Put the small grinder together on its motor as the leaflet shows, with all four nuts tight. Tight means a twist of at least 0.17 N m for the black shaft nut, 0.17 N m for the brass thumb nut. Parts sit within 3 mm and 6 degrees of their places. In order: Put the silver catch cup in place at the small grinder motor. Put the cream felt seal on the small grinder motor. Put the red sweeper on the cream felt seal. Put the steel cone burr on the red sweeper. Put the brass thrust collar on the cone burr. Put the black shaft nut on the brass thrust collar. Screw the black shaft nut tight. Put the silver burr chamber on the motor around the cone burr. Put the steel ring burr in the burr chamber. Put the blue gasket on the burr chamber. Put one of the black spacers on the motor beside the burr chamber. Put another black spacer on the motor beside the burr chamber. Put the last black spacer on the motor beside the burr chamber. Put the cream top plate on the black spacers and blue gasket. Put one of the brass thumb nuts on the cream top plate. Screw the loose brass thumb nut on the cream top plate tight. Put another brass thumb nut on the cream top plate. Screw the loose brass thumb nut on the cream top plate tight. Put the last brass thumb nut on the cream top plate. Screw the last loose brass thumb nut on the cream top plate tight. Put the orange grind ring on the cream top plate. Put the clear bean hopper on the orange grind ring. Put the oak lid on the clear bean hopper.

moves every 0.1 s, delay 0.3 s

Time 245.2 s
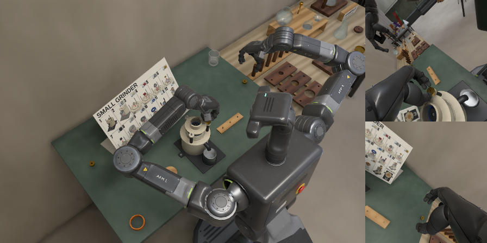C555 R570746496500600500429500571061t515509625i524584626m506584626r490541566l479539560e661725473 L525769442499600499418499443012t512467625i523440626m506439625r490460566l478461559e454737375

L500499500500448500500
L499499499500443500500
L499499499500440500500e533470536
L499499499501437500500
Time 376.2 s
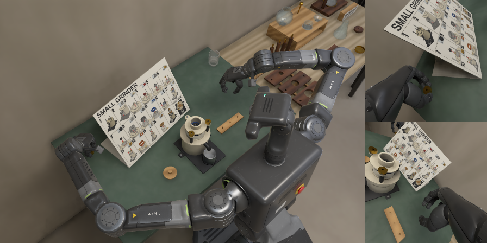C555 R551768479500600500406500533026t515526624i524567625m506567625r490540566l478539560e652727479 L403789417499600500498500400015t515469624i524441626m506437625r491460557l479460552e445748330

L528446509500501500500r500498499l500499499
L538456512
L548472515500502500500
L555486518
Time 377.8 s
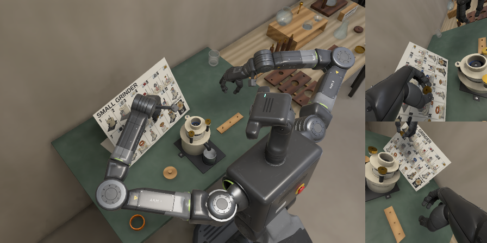C555 R551768479500600500406500533026t515526624i524567625m506567625r490540566l478539560e652727479 L475760440499600500493500400015t515469624i524441626m506437625r490457556l478458551e446732344

L549508515
L533516510501501500500
L517519504
L506513500
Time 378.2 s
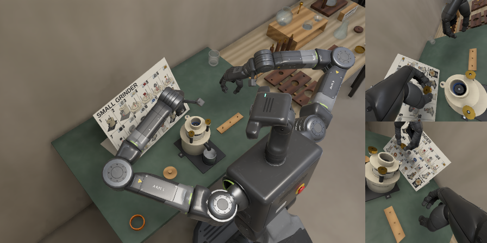C555 R551768479500600500406500533026t515526624i524567625m506567625r490540566l478539560e652727479 L497762448500600499491499400015t515469624i524441626m506437625r490457556l478458551e449728359

L501505499
hold
L500500498
hold
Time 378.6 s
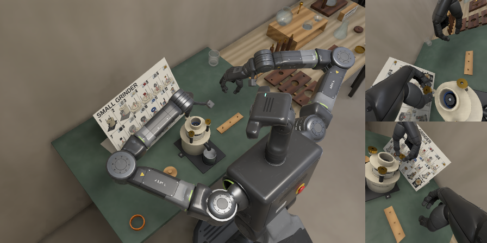C555 R551768479500600500406500533026t515526624i524567625m506567625r490540566l478539560e652727479 L504768450500600500490500400015t515469624i524441626m506437625r490457556l478458551e451730365

hold
hold
hold
hold
L499499498
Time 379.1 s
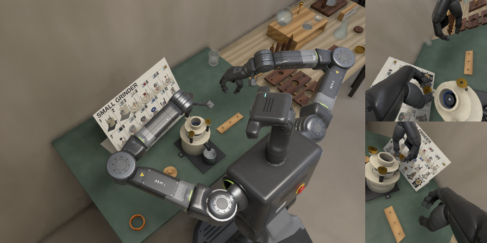C555 R551768479500600500406500533026t515526624i524567625m506567625r490540566l478539560e652727479 L504768450500600500490500400015t515469624i524441626m506437625r490457556l478458551e451730365

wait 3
L501500497
L501501496
L501503497
L500504498
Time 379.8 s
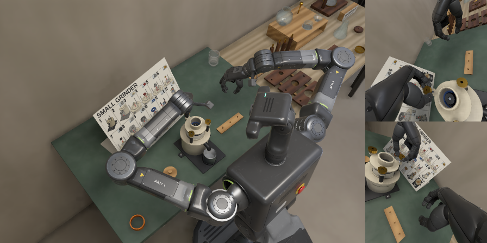C555 R551768479500600500406500533026t515526624i524567625m506567625r490540566l478539560e652727479 L503769450500600500490500400015t515469624i524441626m506437625r490457556l478458551e451730365

L500506498
L500506498
L500505498
hold
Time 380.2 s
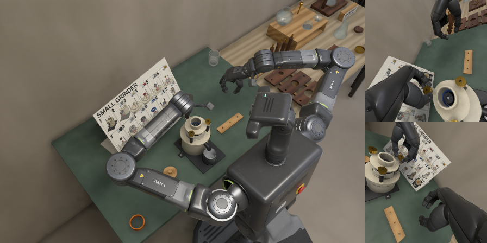C555 R551768479500600500406500533026t515526624i524567625m506567625r490540566l478539560e652727479 L504770449500600500490500400015t515469624i524441626m506437625r490457556l478458551e450731365

hold
R500499498 L500499498
hold
hold
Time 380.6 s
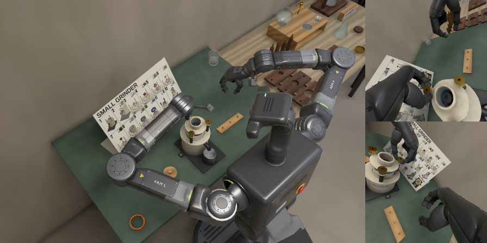C555 R551768479500600500406500533026t515526624i524567625m506567625r490540566l478539560e652727479 L504772449500600500490500400015t515469624i524441626m506437625r490457556l478458551e450732365

L499499498500519500500
L499499498500538500500
L498499498500549500500
L498499499501550500500
L498499499501552500500t502485496m500509496e507527521
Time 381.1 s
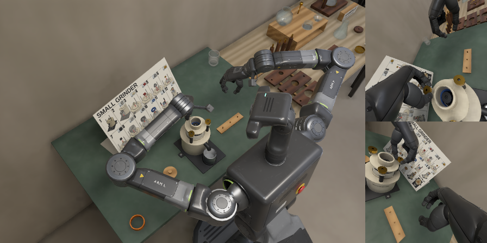C555 R551768479500600500406500533026t515526624i524567625m506567625r490540566l478539560e652727479 L504772449500600500484500401015t515469624i524441626m506437625r490457556l478458551e450733364

L498499499500556499500
L498499499500553499500
L499499499500535499500
Lt499485495i498510496
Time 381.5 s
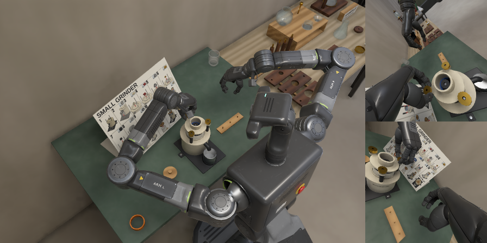C555 R551768479500600500406500533026t515526624i524567625m506567625r490540566l478539560e652727479 L504772449499600500433500426015t516469624i524441626m506437625r490457556l478458551e450741367

L499499499
hold
Lt498486496i498509497m500507497
Lt499494499i499504499m500503499
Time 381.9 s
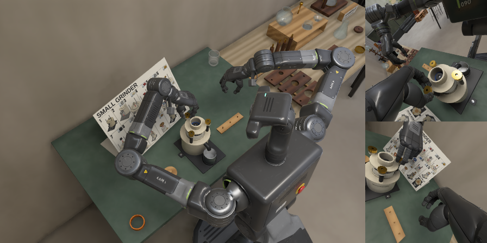C555 R551768479500600500406500534026t515526624i524567625m506567625r490540566l478539560e652727479 L503772449501600500403501475015t517469624i524441626m506438624r490457556l478458551e455746376

Lt500501500i500499500m500499500
hold
Lt500502500i500499500m500499500
L500493499t500502500i500498500m500498500
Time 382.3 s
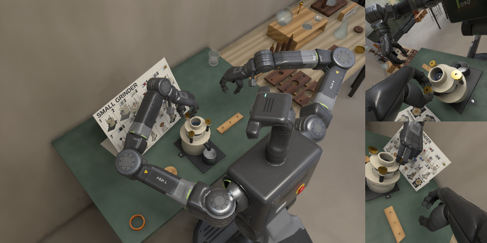C555 R551768479500600500406500533026t515526624i524567625m506567625r490540566l478539560e652727479 L503772449501600500403501475017t517470624i524440626m506437625r490457556l478458551e455746377

L500485500500500501500t500504500i500497500m500496500
L500484499t500503500i500497500
Lt500501500i500497500m500499500r500500501l500500501
Lt499500500i499496500r500500503l500501504
Lm500500501r500501503l500501503
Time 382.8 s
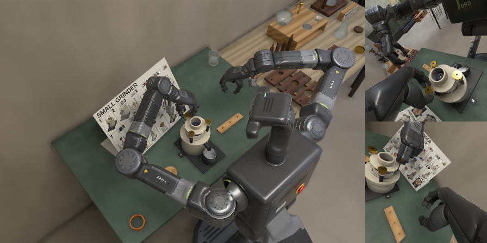C555 R551768479500600500406500533026t515526624i524567625m506567625r490540566l478539560e652727479 L503770450500600500403500475022t517473624i524437626m506434625r490457556l478458551e455744377

Lt498500500m500499500r500502507l501502505
L500499499500493500500t499496500i500506500m500503500r500502508l501502506
L501500500500472500500t499495500m500505500r500501506e490494481
L502500500500452500500t500495500i500507499
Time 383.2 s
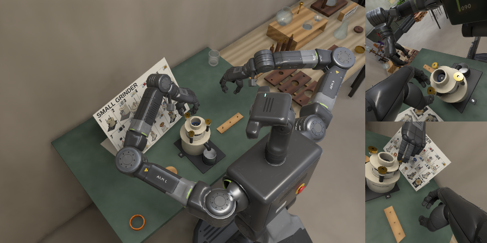C555 R551768479500600500406500534026t515526624i524567625m506567625r490540566l478539560e652727479 L503768449500600500403500475026t517474624i524433626m506433625r490458558l478459553e455743378

L501499499500444500500t500496500m500504500
L501498499501444500500t500494499i499504499m500503499
L500498500501446500500t499500500i500500501m500501500
L500499500501447500500t500496499i500501500m500502499
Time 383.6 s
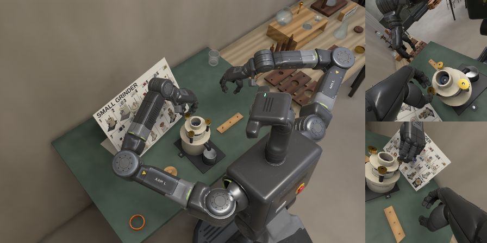C555 R551768479500600500406500533026t515526624i524567625m506567625r490540566l478539560e652727479 L503769450499600499416499445017t515470624i524438626m506437625r490460566l479461559e452741372

L500499499501446499500t501487496i499506498m500507498r500500498l500499498
L500499499501443500500t500500501i500500499m500501500r500500501l500499500
L500499499501441500500t500504501i501498500m500498501r500500501l500500501
L500499499500439500500i501496501r500500501
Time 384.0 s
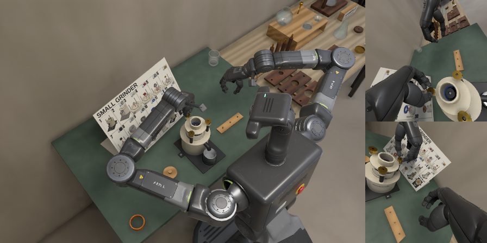C555 R551768479500600500406500534026t515526624i524567625m506567625r490540566l478539560e652727479 L503768450499600499474499404012t515467624i523440626m506439625r490460566l479461559e450733365

L500500498500436500500
Re500500500 L500500498499435501500e540463543
L500501498499450501500e541446527
L499502498500493501500e516458497
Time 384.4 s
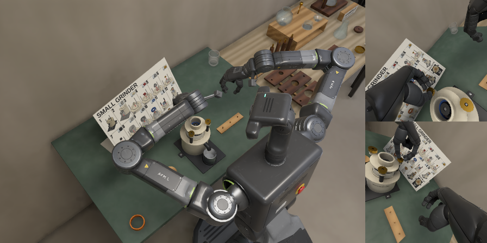C555 R551768479500600500406500533026t515526624i524567625m506567625r490540566l478539560e652727479 L503769450501600500548500412011t515466624i524441625m506440625r490460566l478461560e456726375

L499505498500536500500
L499505497500560500500
L499504497500565500500i500499500
L500503498500561500500t498497499i500501500m500502499r500500499l500500499
